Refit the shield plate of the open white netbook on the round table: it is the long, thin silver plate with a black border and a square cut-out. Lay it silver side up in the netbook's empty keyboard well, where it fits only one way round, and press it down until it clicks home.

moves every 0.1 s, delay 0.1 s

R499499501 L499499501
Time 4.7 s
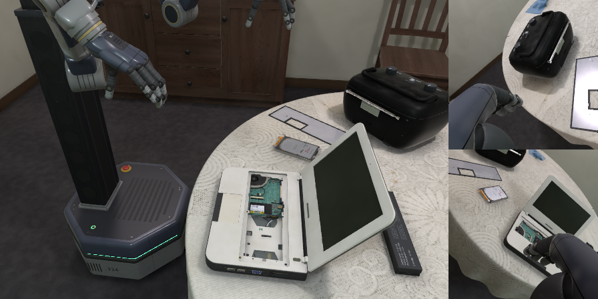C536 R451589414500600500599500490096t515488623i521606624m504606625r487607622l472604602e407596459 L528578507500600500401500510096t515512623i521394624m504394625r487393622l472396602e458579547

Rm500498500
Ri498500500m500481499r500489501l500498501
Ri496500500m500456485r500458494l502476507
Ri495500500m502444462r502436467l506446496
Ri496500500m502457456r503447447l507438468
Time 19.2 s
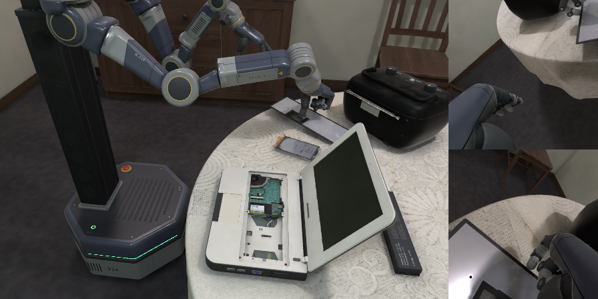C536 R561637478500600500570500572030t516516608i516576608m506545563r490543556l478541551e470601450 L519622540499600500401499510096t515512623i521394624m504394625r487393622l472396602e449632560

R499498500
R498497499
R498495499499500499500
R498493500498501499500
R497492501498502499500
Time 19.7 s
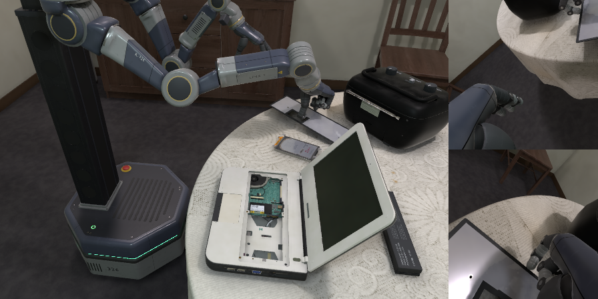C536 R561636477501600499569500572030t516516608i516576608m506545563r490543556l478541551e470601450 L519622540499600500401499510096t515512623i521394624m504394625r487393622l472396602e449632560

R496491501498502498500
R494489500498503498500
R492488499498505498500
R491489498499506498500
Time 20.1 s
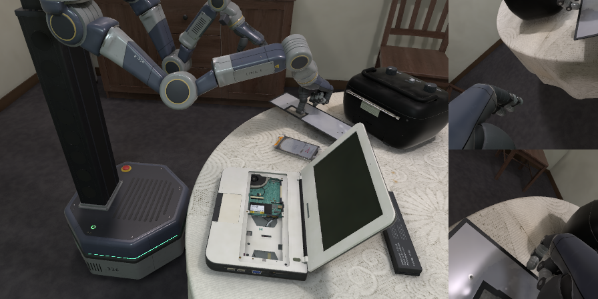C536 R560632477503600496572500569030t516516608i516576608m506545563r490543556l478541551e468603449 L519622540499600500401499510096t515512623i521394624m504394625r487393622l472396602e449632560

R490489497499507499500
R489490496498509499500
R488490494498510499500
R486491493499511499500
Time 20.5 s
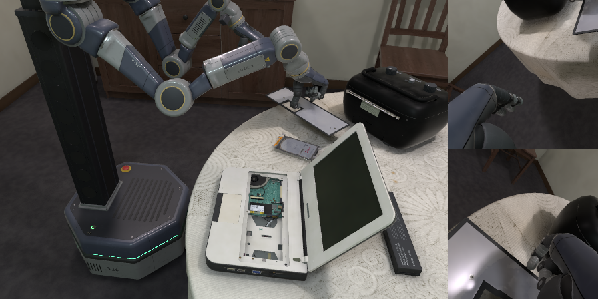C536 R556628476505600494578500562030t516516608i516576608m506545563r490543556l478541551e465607447 L519622540499600500401499510096t515512623i521394624m504394625r487393622l472396602e449632560

R485491492499511499500e492507493
R484492489499511500500
R484492487499512500500
R484494484499512500500
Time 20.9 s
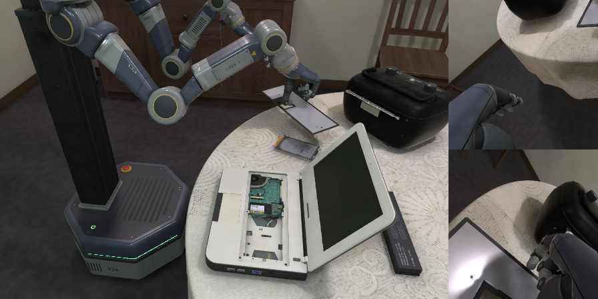C536 R550624471505599491589499546030t516516608i516576608m506545563r490543556l478541551e461611444 L519622540499600500401499510096t515512623i521394624m504394625r487393622l472396602e449631560

R485495482499511500500
R485495479499511500500
R484496478500511500500
R484497477500511500500
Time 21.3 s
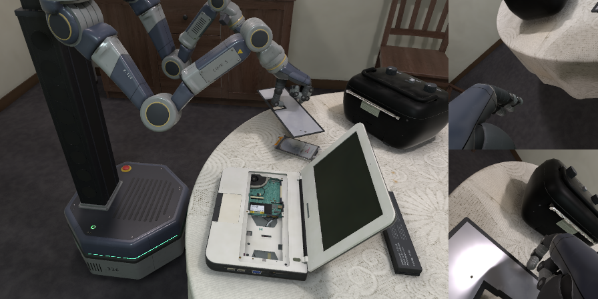C536 R543622463504599489596499529030t516516608i516576608m506545563r490543556l478541551e456615442 L519622540499600500401499510096t515512623i521394624m504394625r487393622l472396602e449631560

R485498476499510500500
R486498474499509500500
R487498473500509501500
R487499472500508500500
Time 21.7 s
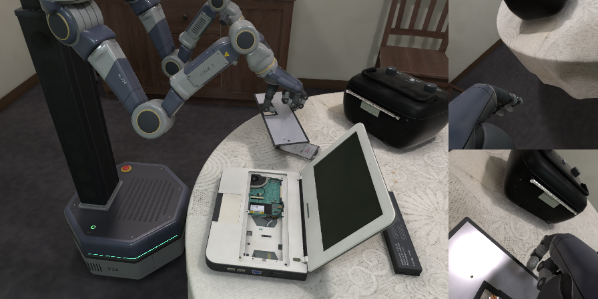C536 R537621453503599489599499515029t516516608i516576608m506545563r490543556l478541551e451618439 L519622540499600500401499510096t515512623i521394624m504394625r487393622l472396602e449631560

R487500470500507500500
R488500470500506500500
R490499470500506500500
R490500469500505500500
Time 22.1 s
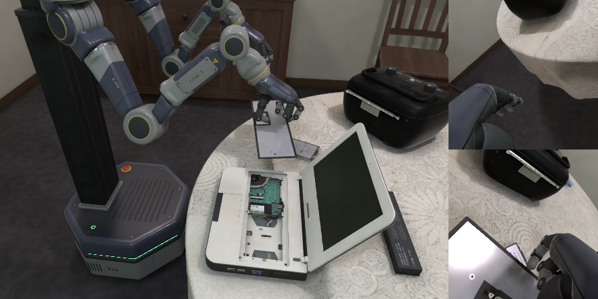C536 R531621438501599489600499502029t516516608i516576608m506545563r490543556l478541551e447620437 L519622540499600500401499510096t515512623i521394624m504394625r487393622l472396602e449631560

R490500468500505500500
R491500469500504500500
R492501470500503500500t500516494i502486496e493499489
R494500470500503500500
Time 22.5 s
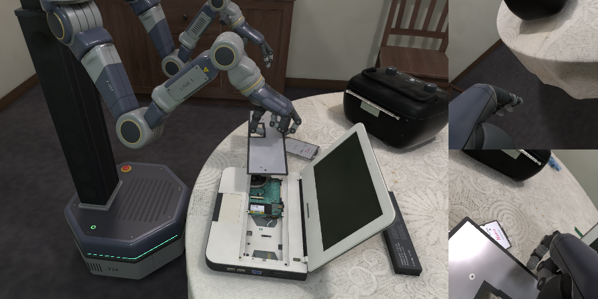C536 R528621424501599489600499495029t516516608i516576608m506545563r490543556l478541551e444621433 L519622540499600500401499510096t515512623i521394624m504394625r487393622l472396602e449631560

R495500470500503500500
R495500472
R496501472499502499500t500513496i503483494
R496501473
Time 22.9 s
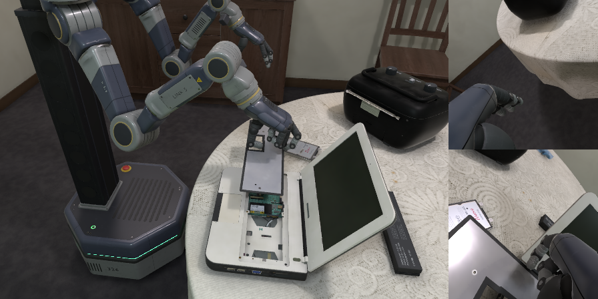C536 R526622411500599490600499491028t516518608i516578609m506545563r490543556l478541551e442620429 L519622540499600500401499510096t515512623i521394624m504394625r487393622l472396602e449632560

R496501474500501500500
R498501475
R498501476
R498501478
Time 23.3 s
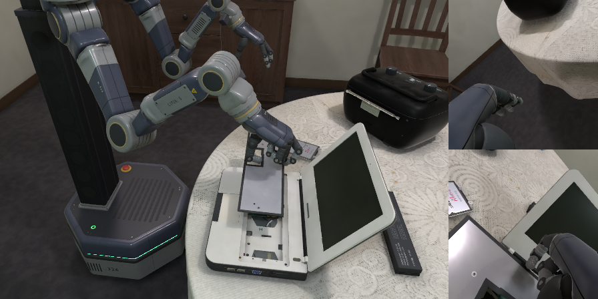C536 R525623398500599490599499489028t516518608i517578609m506545563r490543556l478541551e441618426 L519622540499600500401499510096t515512623i521394624m504394625r487393622l472396602e449632560

R498502479
R499502481
R500503482
R500503484
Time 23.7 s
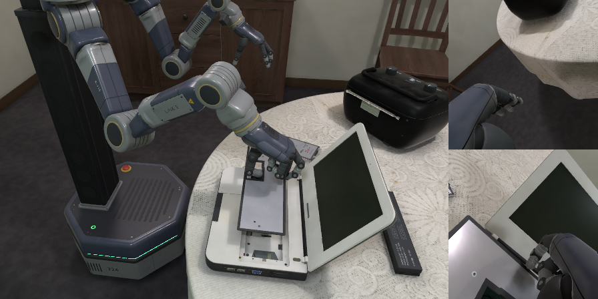C536 R524624388500599490599499489028t516518608i517578609m506545563r490543556l478541551e441616423 L519622540499600500401499510096t515512623i521394624m504394625r487393622l472396602e449632560

R499503487
R499503489
R500504490
R500505492500499499500
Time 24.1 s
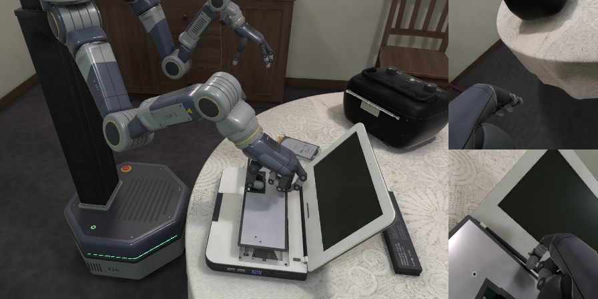C536 R525626382500599490599499489028t516518608i517578609m506545563r490543556l478541551e441614421 L519622540499600500401499510096t515512623i521394624m504394625r487393622l472396602e449632560

R500504496
R499503499
hold
hold
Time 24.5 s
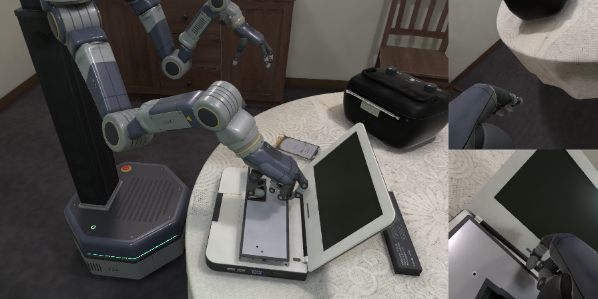C536 R525629379501599490599498490028t516518608i517578609m506545563r490543556l478541551e441614420 L519622540499600500401499510096t515512623i521394624m504394625r487393622l472396602e449632560

R500499501
hold
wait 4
R499498502
hold
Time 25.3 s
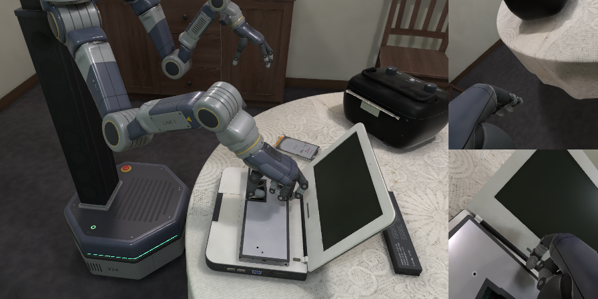C536 R525629379501599490599498490028t516518608i517578609m506545563r490543556l478541551e441614420 L519622540499600500401499510096t515512623i521394624m504394625r487393622l472396602e449632560

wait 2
R500500501
R500501501
R499502502500500499500
R498503502499500498500
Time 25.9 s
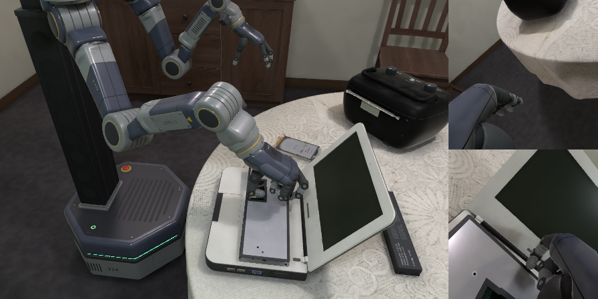C536 R525629379501599490599498490028t516518608i517578609m506545563r490543556l478541551e441614421 L519622540499600500401499510096t515512623i521394624m504394625r487393622l472396602e449632560

R498504501499501497500
R499504501500501497500
R499503501
R500502501500500499500
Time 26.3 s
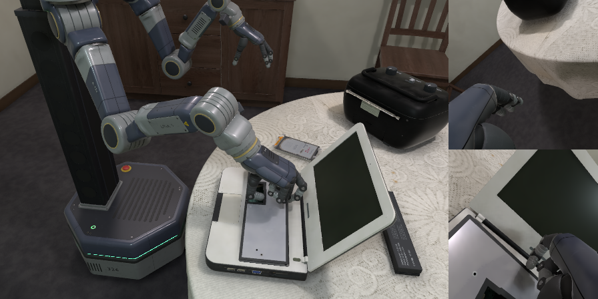C536 R525631380505599489599494489028t516518608i517578609m506545563r490543556l478541551e439617422 L519622540499600500401499510096t515512623i521394624m504394625r487393622l472396602e449632560

R500500501
hold
hold
R499500501
R499501501499500499500
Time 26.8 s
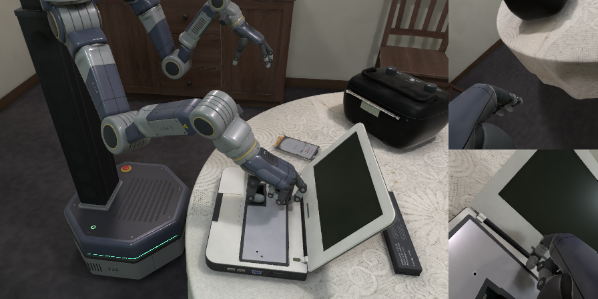C536 R525632380506599489599493489028t516518608i517578609m506545563r490543556l478541551e439617423 L519622540499600500401499510096t515512623i521394624m504394625r487393622l472396602e449632560

R499502501
R499503501500500499500
R499504501500500499500
R498504501500500499500
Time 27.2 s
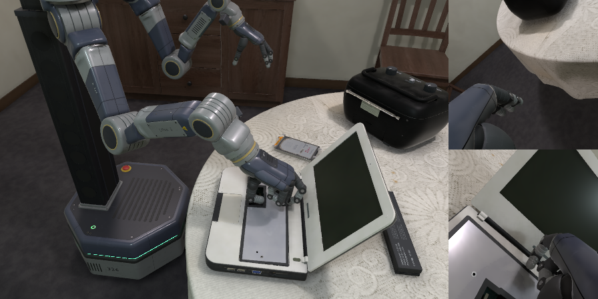C536 R525633380507599489599492489028t516518608i517578609m506545563r490543556l478541551e438618423 L519622540499600500401499510096t515512623i521394624m504394625r487393622l472396602e449632560

R499502501
R499501501500500499500
hold
hold
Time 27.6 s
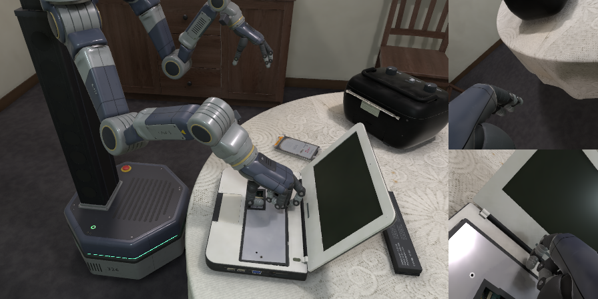C536 R525635380508599489599491489028t516518608i517578609m506545563r490543556l478541551e437619424 L519622540499600500401499510096t515512623i521394624m504394625r487393622l472396602e449632560

Rt502509497i501492497l500501500
Rt502506498i501495499
Rt501494503i499500505m500499512r500497510l501498509
Rt500496503i499501505l501497509
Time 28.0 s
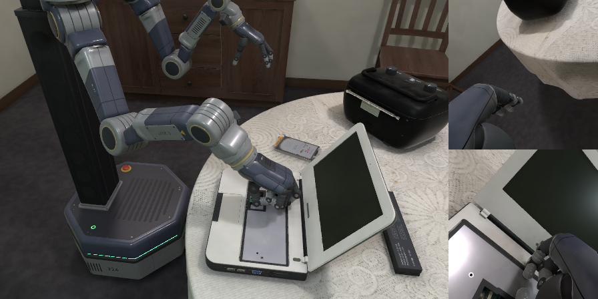C536 R525635380508599489599491489002t517534603i519559603m506545563r490543556l478542551e437620424 L519622540499600500401499510096t515512623i521394624m504394625r487393622l472396602e449632560

Rt500499503i499500504
Rt500503501i500496501
Rt500504500i501495500
Rt500505500i501495500
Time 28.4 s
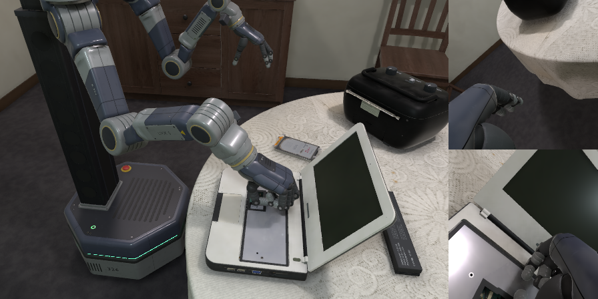C536 R525635380508599489599491489004t518532606i518559608m506543574r490540566l479539560e437619424 L519622540499600500401499510096t515512623i521394624m504394625r487393622l472396602e449632560

Ri501495500
Ri500495500
Rt500502500
R499496501t500503500
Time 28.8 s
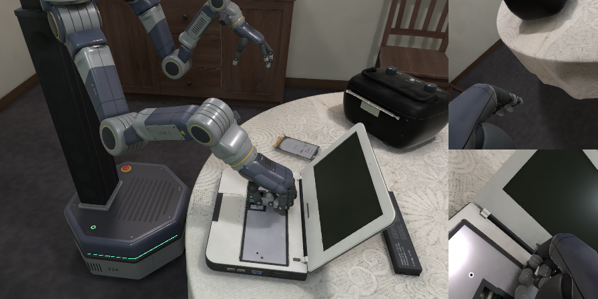C536 R525635380508599489599491489000t518536607i519552608m506543574r490540566l479539560e437619424 L519622540499600500401499510096t515512623i521394624m504394625r487393622l472396602e449632560

R499493500t500503500
R499488499t500504500
R498485498501500501500t500505499
R497485496503500502500t500505497i501495497m500500499r500500499l500500499
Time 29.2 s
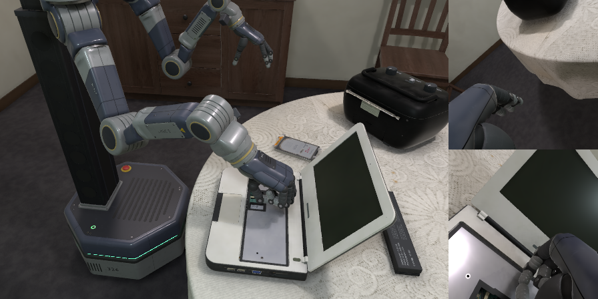C536 R525633379508599489599491489000t518539607i519551608m506543574r490540566l479539560e438619423 L519622540499600500401499510096t515512623i521394624m504394625r487393622l472396602e449632560

R495486494504500503500t501510493i502490493m500500497r500500497l500500497
R494488493505499503500t502513491i503486490l501500497
R493491492505499503500m500500497r500500497
R494493493504500503500m500500497r500500497l501501497
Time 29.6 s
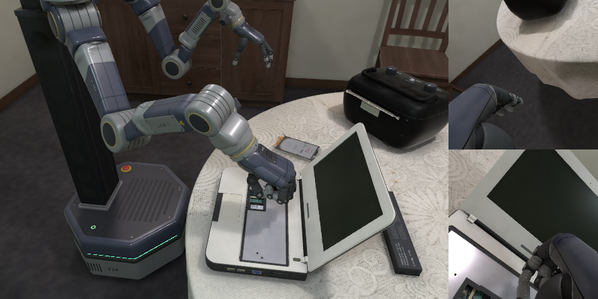C536 R523627377504600495599495489000t518540606i520551608m506544572r490540564l479539557e440613419 L519622540499600500401499510096t515512623i521394624m504394625r487393622l472396602e449632560

R496495495503500502500m500500497
R497497498502500501500m500500497r500500497
Rm500500497r500500497l500500498
Rm500500497l500500498
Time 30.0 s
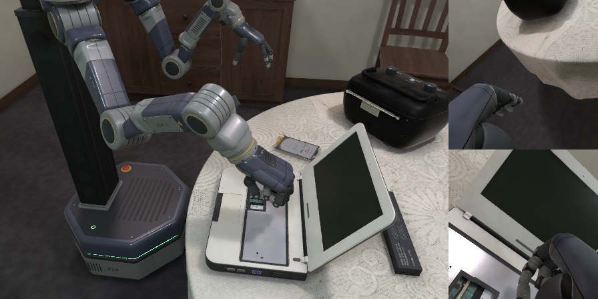C536 R522625374501600500599499490000t517541606i520550607m507544569r490540561l479540555e441610416 L519622540499600500401499510096t515512623i521394624m504394625r487393622l472396602e449632560

Rm500500497r500501497l500500498
Rt501510494i502491495
Rt511516494i500500502m500500502r500500499
Rt528527493i496533514m499503532r500496517l501498505
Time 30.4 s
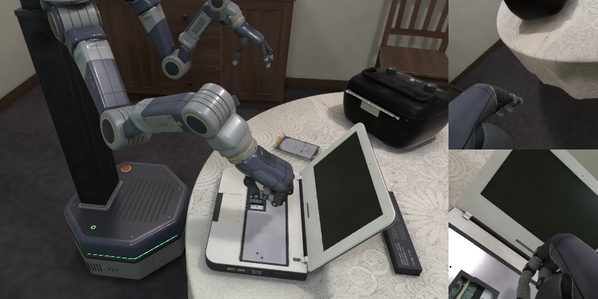C536 R521625374501600500599499489000t517541606i519550607m507544565r490541557l479540552e441610416 L519622540499600500401499510096t515512623i521394624m504394625r487393622l472396602e449632560

Rt539539486i502572506m497540559r497516552l500500528
Rt533544477i506584487m496596543r492568560l491530550
Rt515540473i509557481m497602511r492607523l480575535
Rt499529478i507524484m502569484l481579510
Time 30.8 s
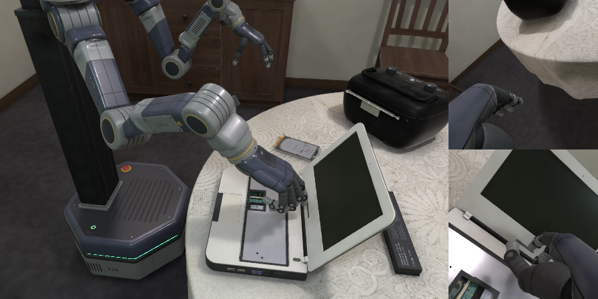C536 R522625374501600500599499489019t560582592i521627611m502604627r485574620l476549593e441610416 L519622540499600500401499510096t515512623i521394624m504394625r487393622l472396602e449632560

Rt497514487i503507493m502525484r500537485l486550490
Rt499500499i498493506m501503497r501505496l495516489
Rt500484510i492464523m500465515r501480512l499496502
Rt490470514i491430527m500416503r504431510l506464512
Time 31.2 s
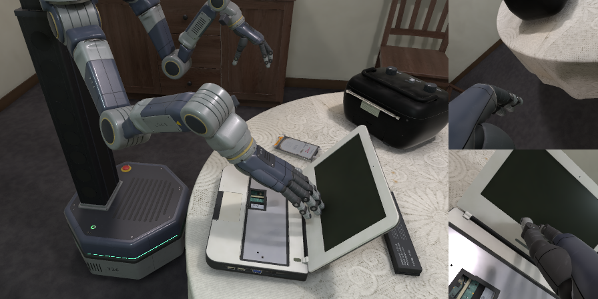C536 R521625374501600500599499489024t559601576i524636605m504645610r483637605l458616592e441610416 L519622540499600500401500510096t515512623i521394624m504394625r487393622l472396602e449632560

R500500501500500501500t477459509i495419514m501406470r506406477l516430496
Rt468457497i499444503m502435450r506426452l518431467
Rt474470493i501475497r503468454l507458460
Rt486484494i500494499r501495479l505489470
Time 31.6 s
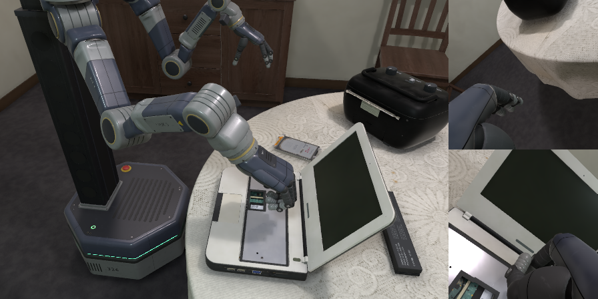C536 R522625374500600500599500489000t533556585i517554626m505545583r489541580l472541580e442609416 L519622540499600500401499510096t515512623i521394624m504394625r487393622l472396602e449632560

Rt495494498m501499496r500499493
Rt498498499r500500496l501500495
R498502501t497498499i500498499
R496505501t498498499i500497499
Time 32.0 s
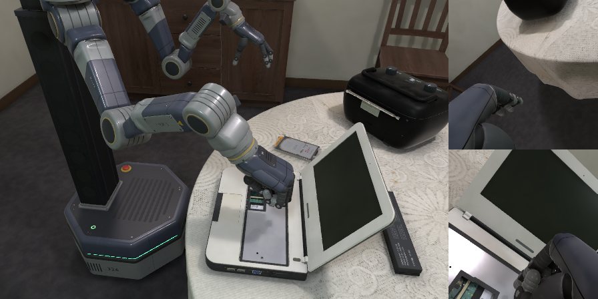C536 R522626374500600500599500489000t523546581i517551626m506543575r490540567l477538560e442609416 L519622540499600500401499510096t515512623i521394624m504394625r487393622l472396602e449632560

R495508501
R496509502i500498499
R497508502i500499500
R498507501
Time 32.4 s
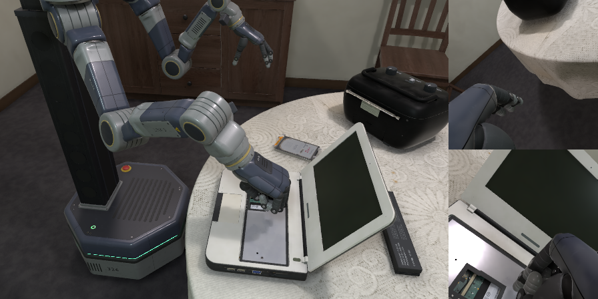C536 R520630375500600500599500489000t521544580i517548624m506543575r490540566l477538560e440612417 L519622540499600500401499510096t515512623i521394624m504394625r487393622l472396602e449632560

R499505501
R499504501
R499503501
R499503500
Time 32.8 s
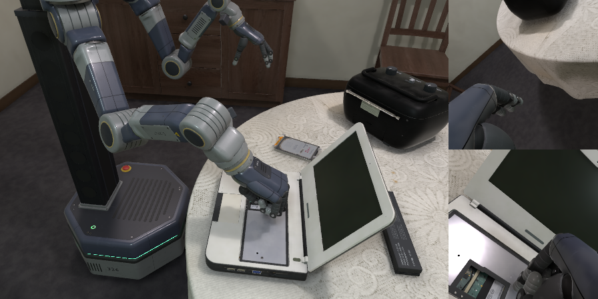C536 R520632375500600500599500489000t521544580i517548625m506543575r490540566l477538560e439613418 L519622540499600500401499510096t515512623i521394624m504394625r487393622l472396602e449632560

R499503500
R498504501
R498505501
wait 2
R498503501i500502501e497499498
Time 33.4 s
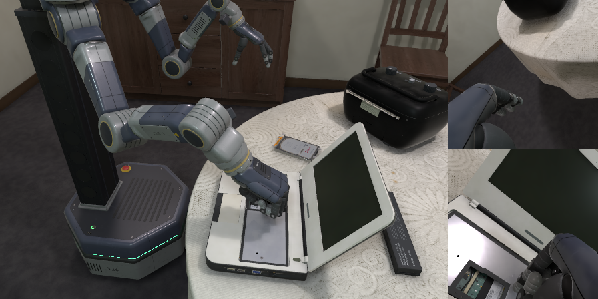C536 R520632374501600500599499489000t521544580i517547624m506543575r490540566l477538560e439613418 L519622540499600500401500510096t515512623i521394624m504394625r487393622l472396602e449632560

R498501501
R498497501
R498493501
R498488502
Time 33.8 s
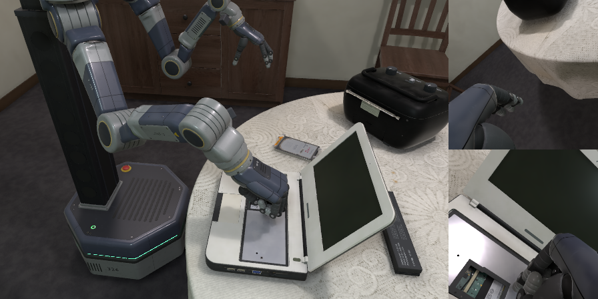C536 R520632374500600500599500489000t521544580i518547624m506543575r490540566l477538560e439613418 L519622540499600500401499510096t515512623i521394624m504394625r487393622l472396602e449631560

R497486503i500501500
R496487503
R495488503
R497492503i499502501
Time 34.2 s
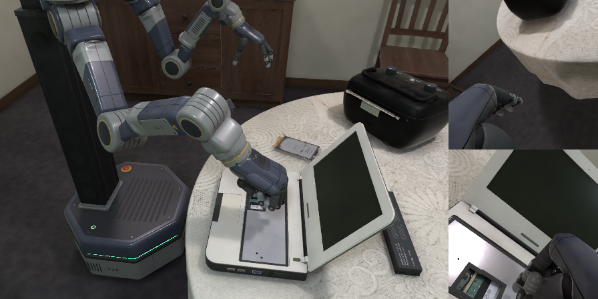C536 R519627375500600500599500489000t521544580i518546624m506543575r490540566l477538560e439612417 L519622540499600500401499510096t515512623i521394624m504394625r487393622l472396602e449631560

Ri499502501
hold
hold
R497496502
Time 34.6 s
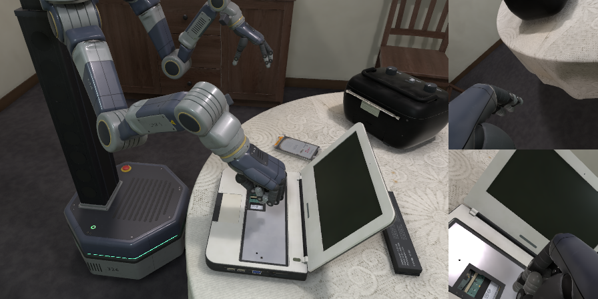C536 R518625376500600500599500489000t521544580i517547624m506543575r490540566l477538560e439611417 L519622540499600500401499510096t515512623i521394624m504394625r487393622l472396602e449631560

R494493504
R490490507
R486486510
R483482512
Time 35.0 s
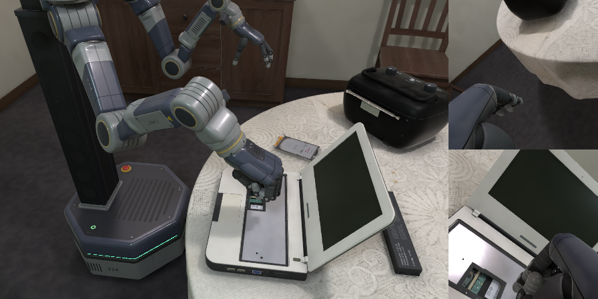C536 R517624377500600500599500489000t521544580i517547624m506543575r490540566l477538560e438612417 L519622540499600500401499510096t515512623i521394624m504394625r487393622l472396602e449631560

R480480513
R477480514
R477480514
R478481514
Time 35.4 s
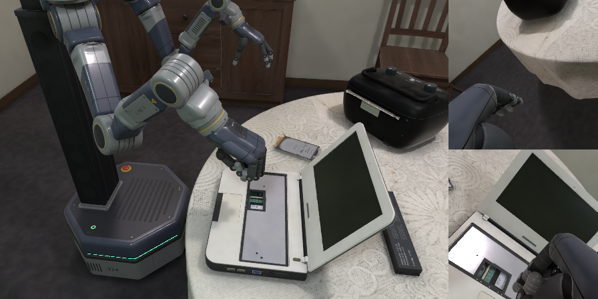C536 R509616381501600500599499489000t521544580i517547624m506543574r490540566l477538560e435614417 L519622540499600500401499510096t515512623i521394624m504394625r487393622l472396602e449631560

R480482513
R483483512
R485485511
R489488508
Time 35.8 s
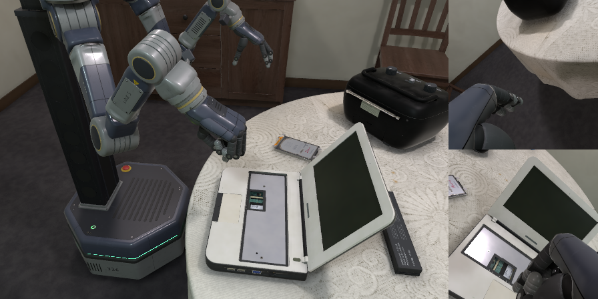C536 R499608387501600500599499489000t521544580i517547624m506543574r490540566l477538560e434615417 L519622540499600500401499510096t515512623i521394624m504394625r487393622l472396602e449631560

R493492505
R497496503
hold
R499499501
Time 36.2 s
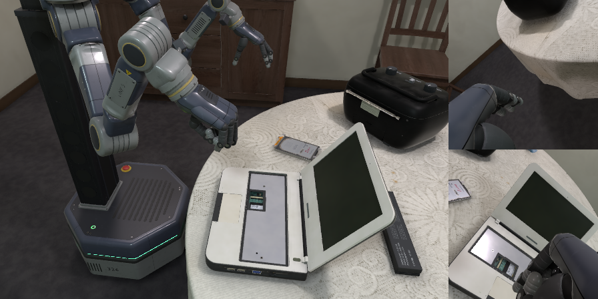C536 R495604390501600500599499489000t521544580i517547624m506543574r490540566l477538560e434614416 L519622540499600500401499510096t515512623i521394624m504394625r487393622l472396602e449631560

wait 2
Rt499500507i499508502m500500504r500500501
Rt498493528i499528505m499504521r500498513l501499505
Rt495469542i500544503m498525542r499510539l501501526
Rt495451536i501548500m498548545r498547554l497525546
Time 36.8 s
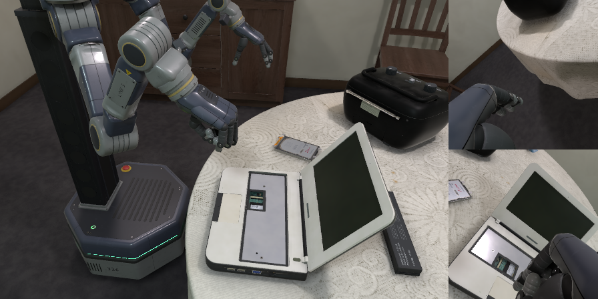C536 R495604390500600500599500489000t521544589i517553626m506543581r490539569l478538560e434614416 L519622540499600500401499510096t515512623i521394624m504394625r487393622l472396602e449631560

Rt496451517i504531497m499558529r498565541l492559540
Rt499473503m500541510r499557517l492561519
Rt500488498i503511497m500519501r500523501l498539499
Rt500495499m500507500r500510498l502512496
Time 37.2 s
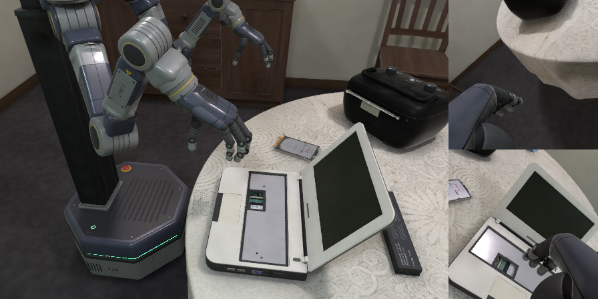C536 R495604390500600500599500489092t515493624i519599626m504600626r488597623l471587610e434614416 L519622540499600500401499510096t515512623i521394624m504394625r487393622l472396602e449631560

Rm500503500l501508496
hold
hold
hold
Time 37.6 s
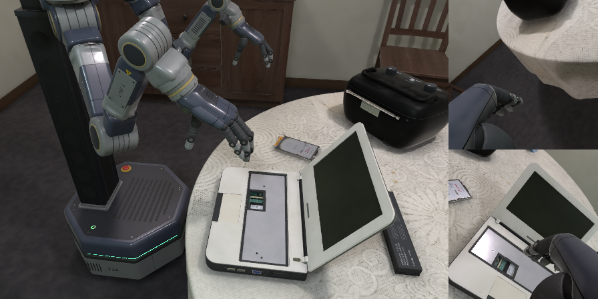C536 R495604390500600500599500489096t515488623i521606624m504606626r488606622l472602604e434614416 L519622540499600500401499510096t515512623i521394624m504394625r487393622l472396602e449631560

Rl500501499
hold
hold
hold
hold
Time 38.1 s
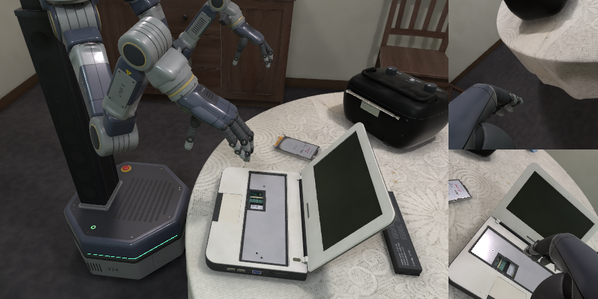C536 R495604390500600500599500489096t515488623i521606624m504606626r488607622l472601604e434614416 L519622540499600500401499510096t515512623i521394624m504394625r487393622l472396602e449631560

hold
hold
hold
hold
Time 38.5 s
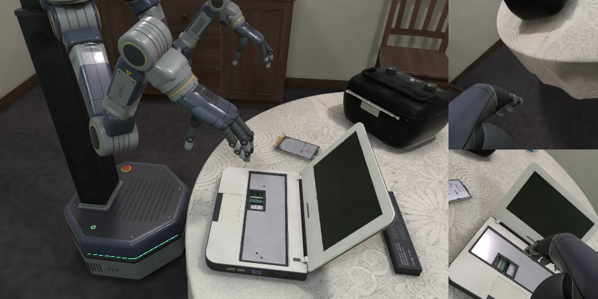C536 R495604390500600500599500489096t515488623i521606624m504606626r488607622l472601604e434614416 L519622540499600500401499510096t515512623i521394624m504394625r487393622l472396602e449631560

hold
hold
hold
hold
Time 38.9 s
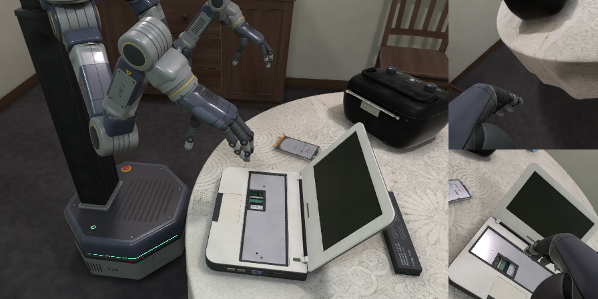C536 R495604390500600500599500489096t515488623i521606624m504606626r488607622l472601604e434614416 L519622540499600500401499510096t515512623i521394624m504394625r487393622l472396602e449631560

done
